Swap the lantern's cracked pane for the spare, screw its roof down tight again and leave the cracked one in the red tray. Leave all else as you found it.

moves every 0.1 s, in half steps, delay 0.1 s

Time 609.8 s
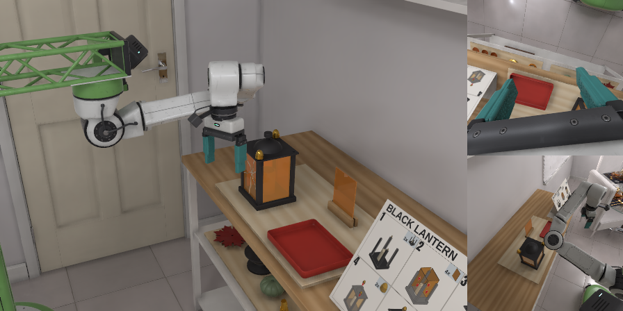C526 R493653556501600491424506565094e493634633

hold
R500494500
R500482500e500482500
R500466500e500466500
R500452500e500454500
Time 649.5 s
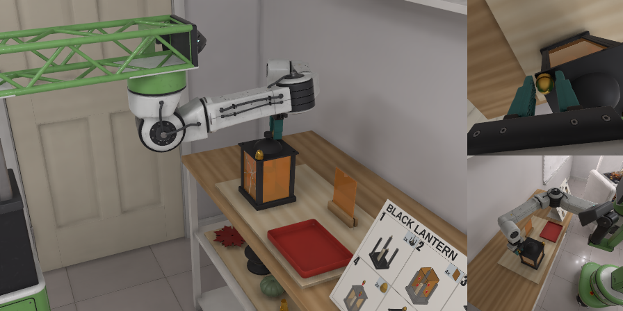C526 R535683669500600500503500400033e541615588

R500498500500584500500
R500498500500542500500
hold
hold
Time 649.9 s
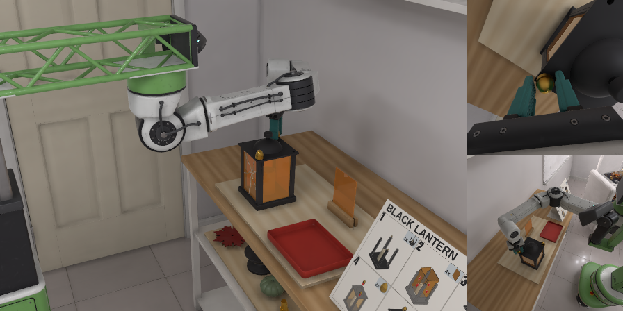C526 R535683669500600500466500406033e540614588

R500500500500498500467
hold
R498500500500500500500
hold
hold
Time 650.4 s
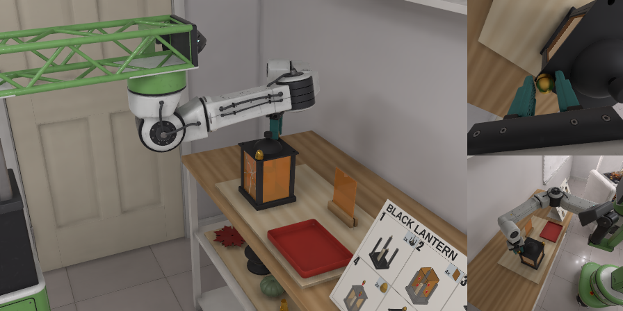C526 R535683670500600500466500406031e540614588

hold
hold
hold
R500498500500492500500
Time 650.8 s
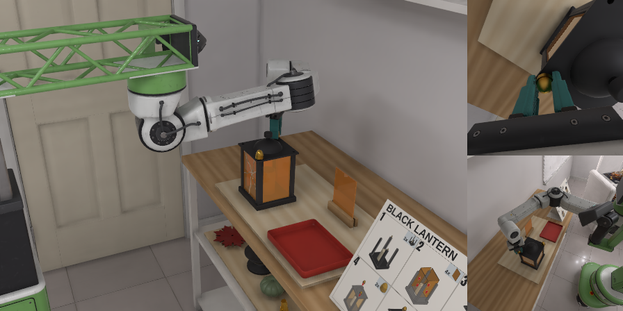C526 R535683670500600500466500406024e540614588

R500498500500456500500
R500498500500418500500
R500498500500398500500
R500498500500394500500
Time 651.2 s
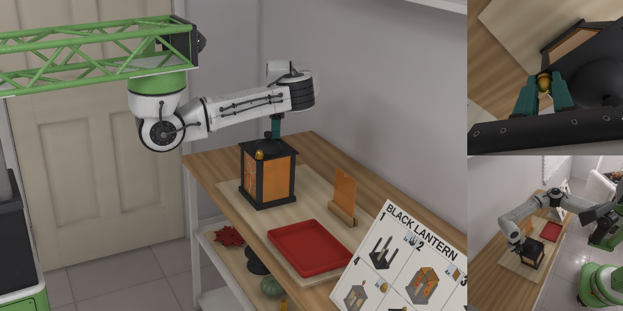C526 R535683669500600500516500401024e541615588

R500498500500394500500
R500498500500394500500
R500498500500394500500
R500498500500394500500
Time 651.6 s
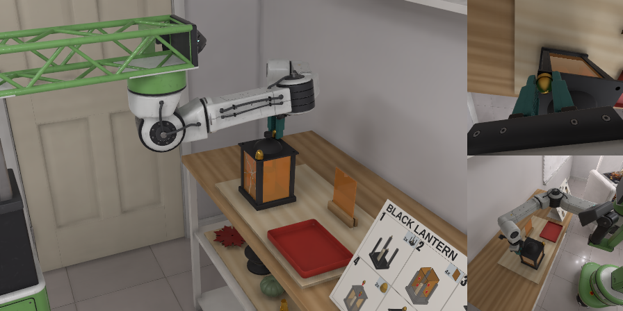C526 R535683669500600500581500441024e541616587

R500498502500394500500
R500498502500392500500
R500498502500392500500
R498498500500394500500
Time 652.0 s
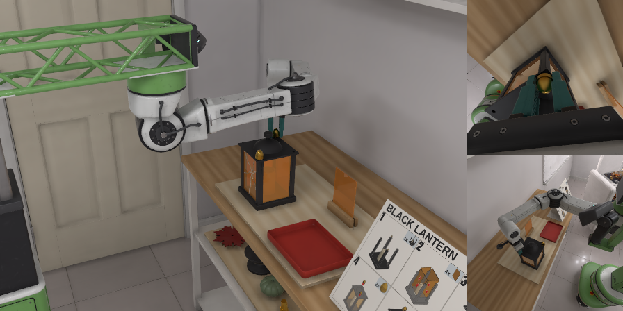C526 R535683669500600500600500507024e541617587

R498498500500394500500
R498498500500394500500
R498498500500394500500
R498498500500392500500
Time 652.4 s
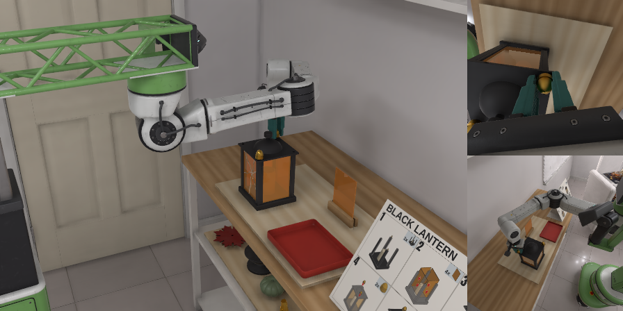C526 R536683669500600500559500581024e541618587

R498498500500392500500
R496498501500394500500
R496498501500394500500
R496498501500394500500
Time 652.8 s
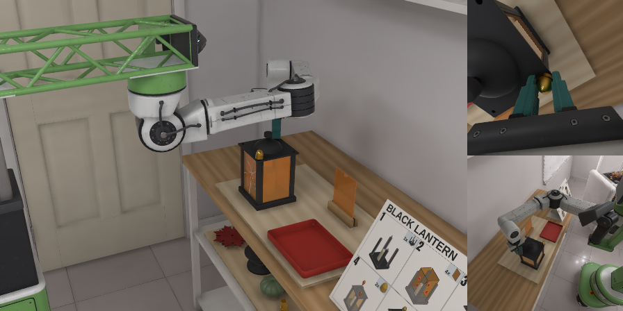C526 R536683669500600500484500599024e541619587

R498498500500394500500
R498496498500392500500
R498494498500392500500
R498494498500400500500
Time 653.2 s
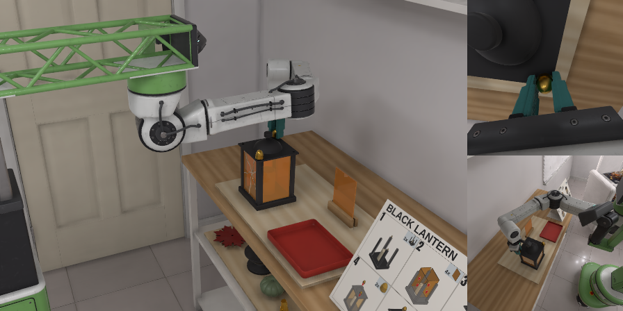C526 R535682670500600500419500558024e541619587

R498496498500438500500
R498498500498478500500
R498498500498496500500
hold
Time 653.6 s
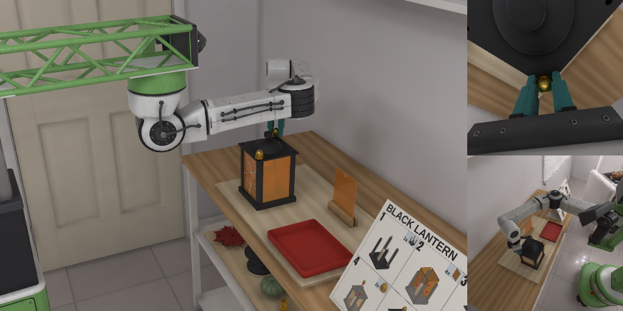C526 R535682670500600500406500533024e541619587

hold
R500478498
R500454498502502500500
R503428492509506493500e507468473
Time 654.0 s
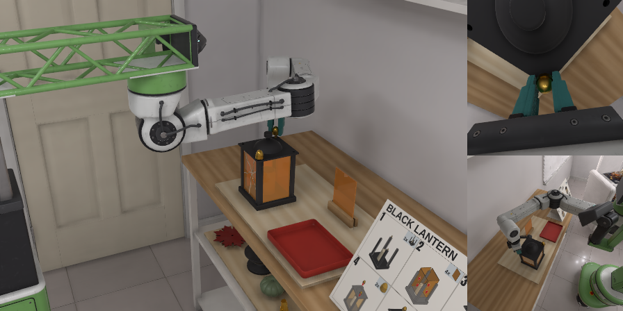C526 R535678669500600500406500534024e541617587

R509418479519510488500e513460446
R520428451528516480500
R525452428529520478500
R529474412528524480500
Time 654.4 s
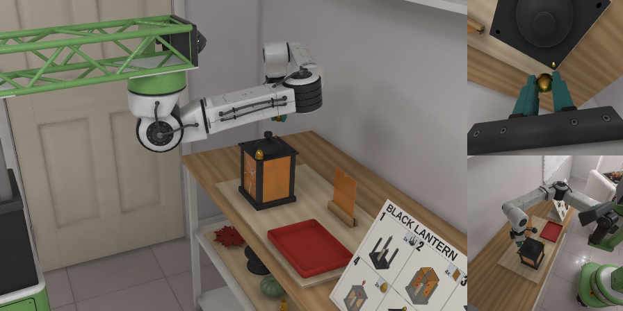C526 R538664662512598515410505542024e544610575

R528490404522526485500
R527504396513530492500
R525514396504532499500
R523530400501532504500
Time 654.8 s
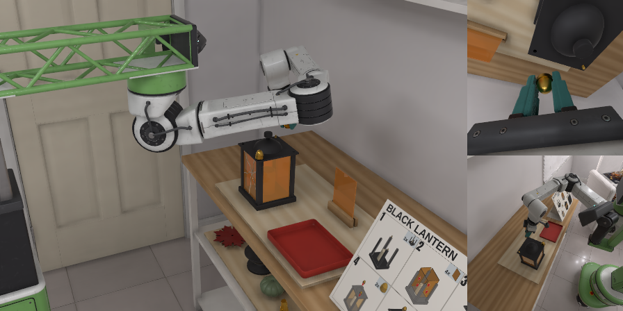C526 R544663641525594524421506561024e545607549

R522544404501532506500
R520562417501530506500e489538429
R515578431501530506500e491548447
R509592448496530515500e496554472
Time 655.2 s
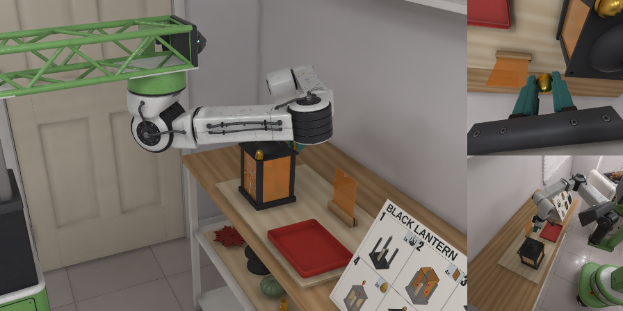C526 R549677621527595519439502579024e542614528

R503600461491528523500
R497606476486524530500
R492606487482522533500
R493606493483516528500
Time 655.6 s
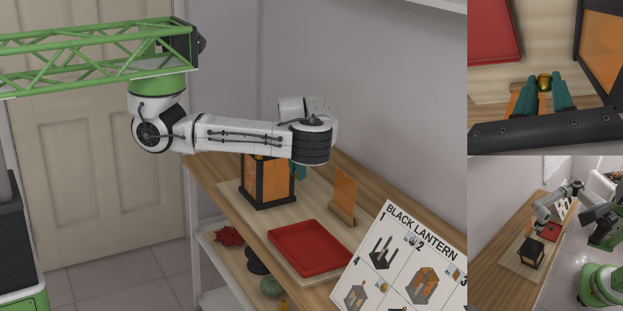C526 R549696615512599507453499588024e543624528

R496606497488512520500e499574526
R498600498495506509500
R498594498
R500574498
